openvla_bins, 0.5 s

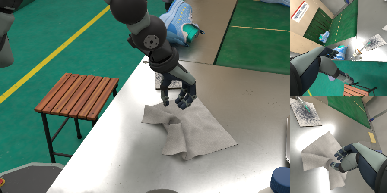R 66 11 791, -15 85 51, 92 -6 38, 19, tips 12 24 104, 18 55 105, 3 55 105, -10 55 102. L -93 -295 946, 4 81 58, -90 28 -32, 81, tips 13 10 103, 18 -89 104, 3 -89 105, -11 -90 102. Camera 543, -5 -81 -58

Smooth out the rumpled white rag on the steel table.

105 129 136 137 145 115 60 128 128 128 128 128 128 128 128 128 128 128 128 128 128 128 128 128 128 255 128 128 128 128 128 128 128 128 128 128 128 128
